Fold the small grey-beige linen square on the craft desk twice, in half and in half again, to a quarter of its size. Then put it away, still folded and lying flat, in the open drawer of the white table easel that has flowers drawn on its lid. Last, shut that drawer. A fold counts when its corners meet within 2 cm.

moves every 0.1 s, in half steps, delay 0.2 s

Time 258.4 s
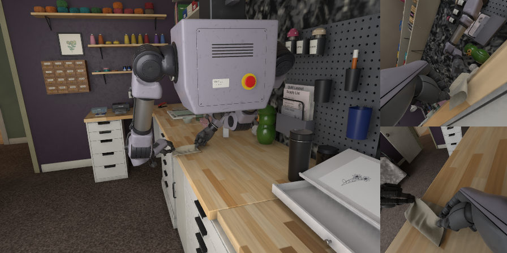C515 R503619581454559434449543574000t514540626i521551626m505548626r488541559l473539553e554567516 L467621571556550566453585476000t515459625i521448626m505451625r488459559l473461554e446578469

R497502506 L498500502496498498500
R494502513496500499500 L496502503497496496500
R494502515494500497500 L495502505497496494500
R494502513494500497500 L495502505497496496500
R495502509 L498500504496498498500
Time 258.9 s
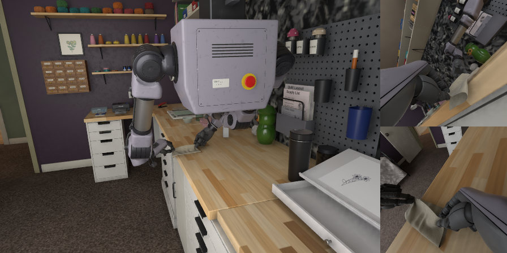C515 R502620582454558432449545573000t514540626i521551626m505548626r488541559l473539553e553565519 L467621571556550566454585474000t515459625i521448626m505451625r488459559l473461554e446578469

R499502504498500500500 L500500500
hold
hold
hold
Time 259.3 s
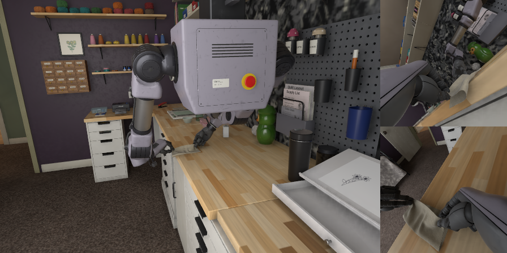C515 R501620584455556431449548572000t514540626i521551626m505548626r488541559l473539553e552561523 L466621572556550566457586472000t515459625i521448626m505451625r488459559l473461554e445578469

Rt501510497i499493498
Rt501506498i500497499m500500499r500500501l500500501 Lt501495498i500504499m500499499r500500501l500500501
Rt501497499i501509501m500509499r500499504l500499504 Lt500504499i500495500m500492500r500501504l500501503
Rt501492499i501512500m500514499r500499506l500499505 Lt500510499i501487501m500487500r500501506l500501505
Rt501491499i501511499m500513500r500499505l500499505 Lt500510499i501485500m500488500r500501505
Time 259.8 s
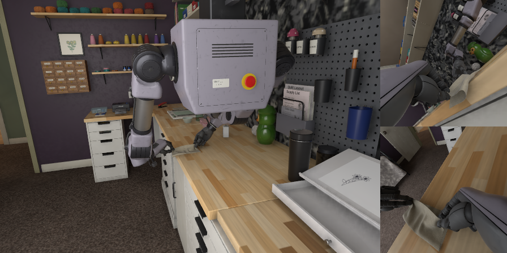C515 R501620584455556431449548572000t514539626i521551626m505549626r488541560l473539554e552561523 L466621572556550566457586472000t515460625i521448626m505450625r488459560l473461555e445578469

Ri501508498m500509500 Li501493499m500493500
Rt500497500i500504500m500508502l500500501 Li500500499l500500501
Ri500502500m500508502
Rm500509503
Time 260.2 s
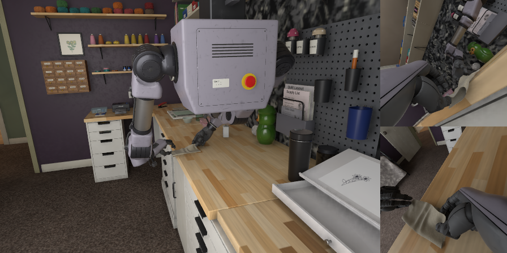C515 R501620584455556431449548572016t515530624i522563625m505559623r489540566l473537560e552561523 L466621572556550566457586472019t515470624i522435626m505437625r489460566l473462559e445578469

Rm500509503 L498500500
Rm500510503
R498502500m500510503 L498498500
Rm500510503
R500502500m500510503 L498498500
R500502500 L496498498
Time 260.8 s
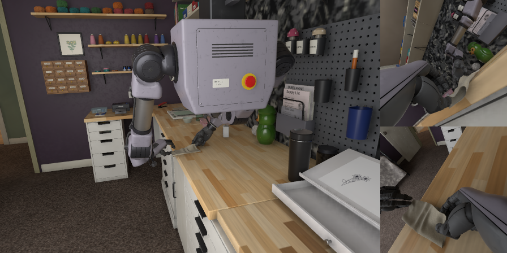C515 R501619584455556431449547572018t515530625i522564625m505561624r489540566l473538560e552561523 L466621572556550566457586472018t515470624i522437626m505436625r489460566l473462559e445578469

R501498506500500500500m500509502 L491496495
R502494512502500500500m500508502 L485494494
R504488517 L479492493
R507482521504500501500t500498500i500502501m500504501 L475490491
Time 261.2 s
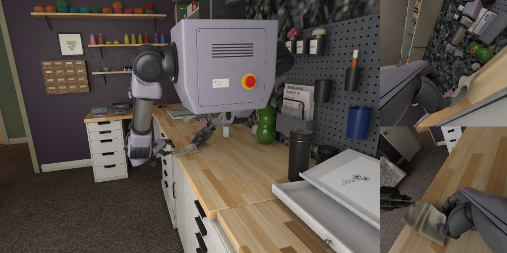C515 R501619585455557431449547572020t515530625i522564625m505566626r489540566l473538560e552561524 L465621572556550566457586472018t515470624i522437626m505436625r489460566l473462559e445578468

R509474521510500503500i500503500m500499499 L473484488502502502500
R514470516514500504500t500498500m500496498 L472478486503504504500
R521462507518500504500m500495498 L474468483507506507500
R526456501521500507500t500498500i500502500m500498499 L476460481511508511500
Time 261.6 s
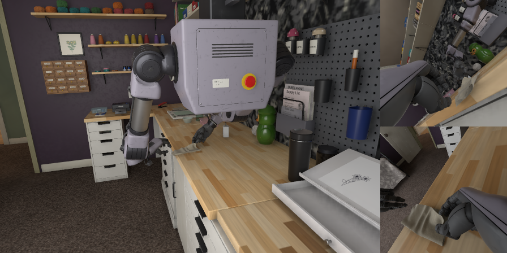C515 R503615589454559433449544574025t515529625i522565626m505571627r489540566l473538560e553559526 L460618570556550566456585472018t515470624i522437626m505436625r489460566l473462559e442578466

R527452495525500507500t500496500i500503500m500501500 L482454480514512514500
R527448491527500508500t500497500m500502500 L485450478516514518500
R524450489527500508500 L489448478516514518500
R522452487525500507500 L495448479518516518500
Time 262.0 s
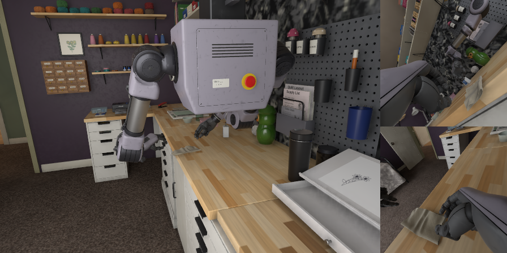C515 R508606590452567444447529580027t515526625i522568625m505568625r489540566l473538560e558567518 L455610566556550566448583482018t515470624i522437626m505436625r489460566l473462559e437578461

R516462488519500507500 L496460485514514516500
R509474491513500506500 L497474492509508511500
R504488497 L499486496505504505500
hold
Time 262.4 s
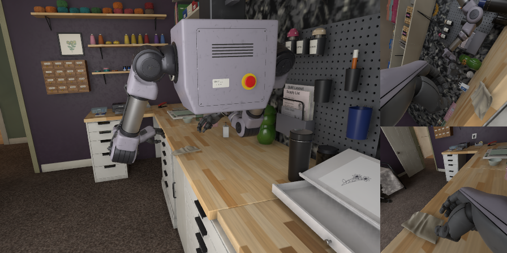C515 R512597588448574457447511584030t515524625i522569625m505569625r489540566l473538560e562573510 L453600561556550566436576497018t515470624i522437626m505436625r489460566l473462559e433577457

R500500500
hold
hold
B500502498
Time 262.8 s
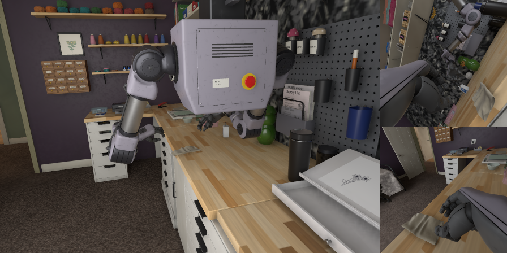C515 R513595588447574459447508584030t515524625i522569625m505569625r489540566l473538560e563574509 L453598561556550566434575500018t515470624i522437626m505436625r489460566l473462559e432577457

B500506494
B500511490
B501516486
B501520482
